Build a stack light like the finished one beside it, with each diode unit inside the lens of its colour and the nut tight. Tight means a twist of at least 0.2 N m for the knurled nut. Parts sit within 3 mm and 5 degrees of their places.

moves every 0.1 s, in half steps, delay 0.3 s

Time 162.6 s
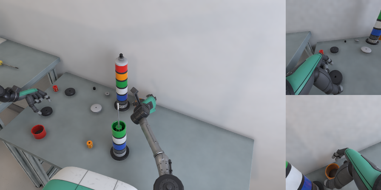C546 R508709441462564567587500549071t515504625i524590626m506590625r490540566l479539560e526680314 L390711430551585487475500403048t515497624i515411625m506456575r490460566l479460560e353680330

R503514499 L499518497m500500501r500500501
R501510498 L498516499
R501506498 L500510500
hold
hold
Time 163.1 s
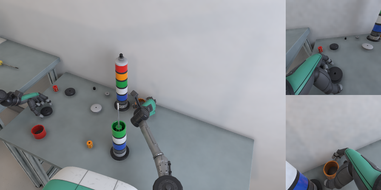C546 R509714441462564567587500549071t515504625i524590626m506590625r490540566l479539560e526682314 L390718430551585487475500403046t515495624i515412626m506456574r490460566l479461560e353680330

hold
Rt500504500i500496500m500495500 Lt500495500i500504500
hold
Rt500504500i500496500m500495500 Lt500495500i500504500
Rt500503500i500496500m500495500 Lt500496500i500504500
Rt500503500i500496500m500495500 Lt500496500i500505500
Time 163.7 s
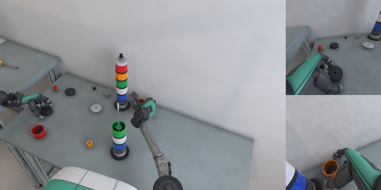C546 R509715441462564567587500549071t515504625i524590626m506590625r490540566l479539560e526682314 L390719430551585487475500403046t515495624i515411626m506456574r490460566l479461560e353680330

Rt500503500i500496500m500495500 Lt500496500i500505500
Rt500504500i500495500m500495500 Lt500497500i500505500
Rt500504500i500495500m500495500 Lt500499500i500502500
Rt500499500i500495500m501500500 Lt500494500i500506500m500500498r500500498l500499498
Ri500499500m501500500 Lt500491499i501509499m500500497r500500497l501500497
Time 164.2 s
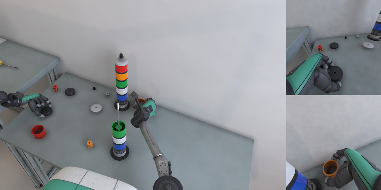C546 R509715441462564567587500549057t515510625i524582626m506581625r490540566l479539560e526682314 L390719430551585487475500403035t515488624i515419626m506456574r490460566l479461560e353680330

Rt500505500i500499500m500498500r500500499l500500499 Lm500500497r500500497l501500497
Rt500511499i500497499m500495499r500500497l501500497 Lt501489499i501510499m500500497r500500497l501500497
Rt500511499 Lm500500497r500500497
Rt500511499i500495499m500495499r500500497l501501497 Lm500500497r500500497l500500498
Rm500494499r500500497l501500497 Lt500490499m500500497r500500497l500500498
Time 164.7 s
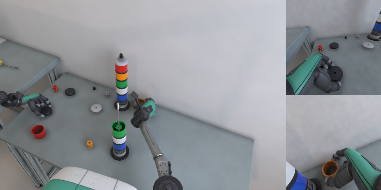C546 R509715441462564567587500549053t515510625i524579626m507578625r490540566l478539560e526682314 L390719430551585487475500403034t515487624i515421625m506456572r490460564l479461557e353680330

Rr500500497l500500498
Ri499495500r500500497l500500498 Lm500500497r500499497l500499498
R500498500
R500494500t501510499r500501497l500501498 L498494499m500500497
R501490498 L498490499r499499499l500499499
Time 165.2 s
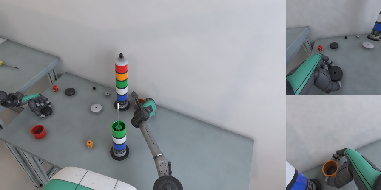C546 R509715441462564567587500549051t515512624i524578625m507578625r490540561l479539555e526682314 L390719430551585487475500403033t515487624i515421626m506456567r490460559l479461554e353680330

R502486497 L498486499
R502484497r500501498l500501498 L501484498t501490499m500499499
R500482496 L501482498r500499499l500499499
R503482495 L500480500
R505482496r500501499l500501500 L500480500
R502486497 L501486498
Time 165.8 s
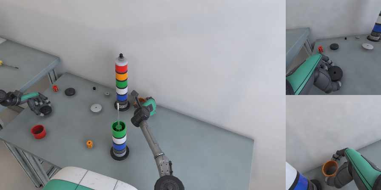C546 R509713441462564567587500549051t515512624i524578625m507578625r490541558l479540553e527681314 L389717430551585487475501403033t515487624i515421626m506456564r490459557l479459552e353680330

L501494498
hold
hold
L500498500
R501498498 L500496500
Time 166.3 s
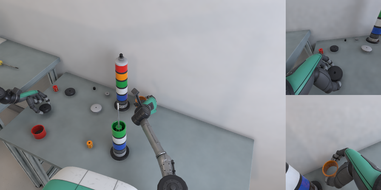C546 R509709440462564567587500549051t515512624i524578625m507578625r490542556l478542551e529679314 L390713430551585487475500403034t515487624i515421626m506455563r490458556l478458551e353680330

R501492494 L501490498
R503486490 L501482498
R509474485 L500468500
R513464478 L503454499
R517452471 L517446491500504500500
R520448463500498500500 L534442483500506500500
R525448454500494500500 L549444476500508500500
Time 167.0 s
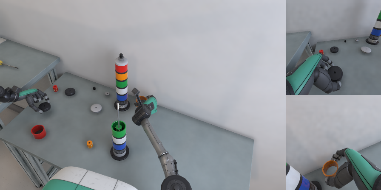C546 R510708439462564567587500549051t515512624i524578625m507578625r490542556l478542551e533678313 L390711430551585487475500403034t515487624i515421626m506455563r490458556l478458551e353680330

R530456450499490502500 L557446471500510500500
R532462447499486502500 L559448472500510500500
R532466447500484500500 L558450474500510500500
R533468445500484500500 L559448472500510500500
R532470442500484500500 L556446468500510500500
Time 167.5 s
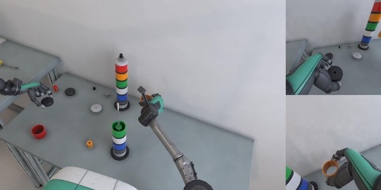C546 R516694428460564566586500552051t515512624i524578625m507578625r490542556l478542551e548671306 L399696425551585484470501405034t515487624i515421626m506455563r490458556l478458551e353679331

R529470443500484500500 L556448468500510500500
R527468444500484500500 L557448471500510500500
R524464444497482501500 L557448471498510499500
R524462444497484501500 L557448471498510499500
R521458442500486500500e535484449 L558448474500510500500e520488526
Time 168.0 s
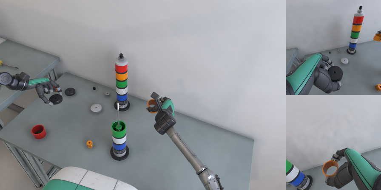C546 R523686413452564560578500563051t515512624i524578625m507577625r490542556l478542551e565668293 L414682417549585480461501408034t515487624i515421626m506455563r490458556l478458551e355678333

R518458443500488500500 L559448475500510500500
R512454444500488500500 L559446472501510498500
R509456447500490500500 L559450472500510500500
R506454448500490500500 L559450472500510500500
R501456447498492499500 L559448472500510500500
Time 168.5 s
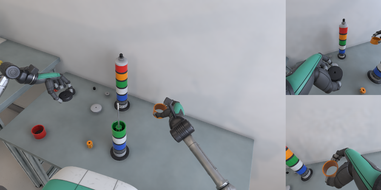C546 R528676398445564553569500572051t515512624i524578625m507577625r490542556l478542551e575665280 L429669410547585476453500412034t515487624i515421626m506455563r490458556l478458551e360676340

R500456446498492499500 L557450471500510500500
R499452448500490500500 L557450471500510500500e534476525
R500450449499490502500 L557450471498510499500
R500446449499490502500 L557448471500510500500
R499450448500492500500 L559448472501508498500
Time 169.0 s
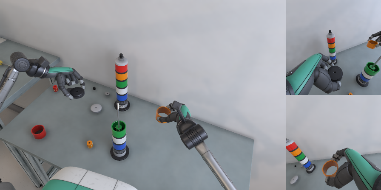C546 R529665384441564549564500577051t515512624i524578625m507577625r490542556l478542551e580663270 L444656402544585472446500416034t515487624i515421626m506455563r490458556l478458551e369672348

R499452448500492500500 L560448473501508498500
R499450448500490500500 L559450472500510500500
R499450448500490500500 L557452471500510500500
R499452448500492500500 L557458467500508500500e540468510
R499452448500492500500 L560468462500506500500
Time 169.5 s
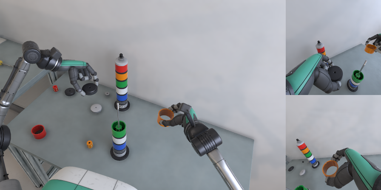C546 R528652370437564544558500582051t515512624i524578625m507577625r490542556l478542551e582661262 L459642394542585468439501421034t515486624i515421626m506455563r490458556l478458551e381665354

R498448445500490500500 L560476454501504498500
R499456448497490501500 L558490453
R501456456498492499500 L553494457
R501460459500494500500 L546500462e513492501
R501464463500494500500 L530512474
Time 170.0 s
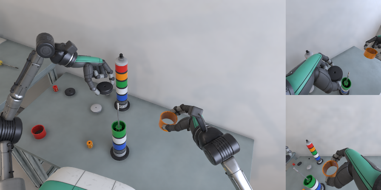C546 R528639356434564539551500586051t515512624i524578625m507577625r490542556l478542551e583657254 L474633384540585465434501425034t515486624i515421626m506455563r490458556l478458551e392658357

R500472469500494500500 L514522485
R497476477 L503522495
R499484483500498500500 L498520499
R499490490
L500502500
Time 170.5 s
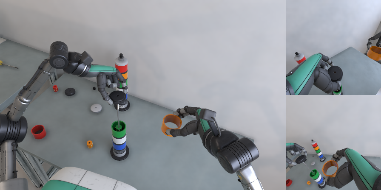C546 R528630346431564535546500589051t515512624i524578625m507577625r490542556l478542551e583656252 L484635376540585465433501425034t515486624i515421626m506455563r490458556l478458551e394658358

hold
hold
L499500497
L500500496
L500502496
L499504497
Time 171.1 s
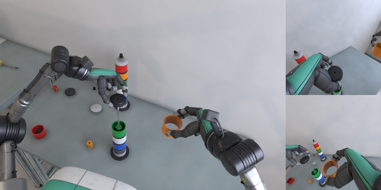C546 R527628344431564534545500589051t515512624i524578625m507577625r490542556l478542551e583656251 L484637376540585465433501425034t515486624i515421626m506455563r490458556l478458551e393659358

L498506499
L500506500
L500506500
L501506498
L501504498
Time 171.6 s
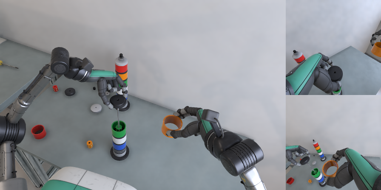C546 R527628344431564534545500589051t515512624i524578625m507577625r490542556l478542551e583656251 L484639375540585465433501425034t515486624i515421626m506455563r490458556l478458551e392660358

hold
hold
hold
hold
L500500500
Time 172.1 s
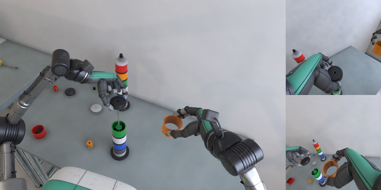C546 R527628344431564534545500589051t515512624i524578625m507577625r490542556l478542551e583656251 L484640375540585465433501425034t515486624i515421626m506455563r490458556l478458551e392661358

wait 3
Re499510513 L501504498e508512507
L501510498
L502520501
L501518498
L499532497
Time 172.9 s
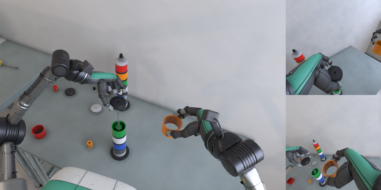C546 R527628343431564534545500589051t515512624i524578625m507577625r490542556l478542551e583656252 L484641375540585465433501425034t515486624i515421625m506455563r490458556l478458551e392662358

L501538498
L501542498
L501540498
R501498498 L501540498
L501540498
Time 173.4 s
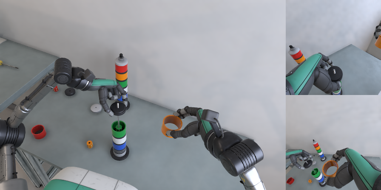C546 R527628344431564534545500589051t515512624i524578625m507577625r490542556l478542551e582657253 L485649375540585465433501425034t515487624i515421626m506455563r490458556l478458551e390666359

L499542497
L499542497t502489499r500499499
L499542497
L501540498e482512491
L500534500
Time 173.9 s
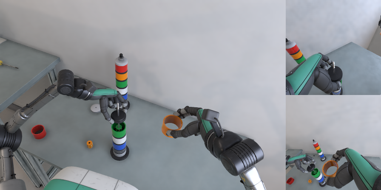C546 R527628344431564534545500589051t515512624i524578625m507577625r490542556l478542551e582657253 L484660375540585465434501425034t515487624i515421626m506455563r490458556l478458551e385672358

L498528499
Rt499510499r499501500 L500524500
L500520500
L500512500
L500506500
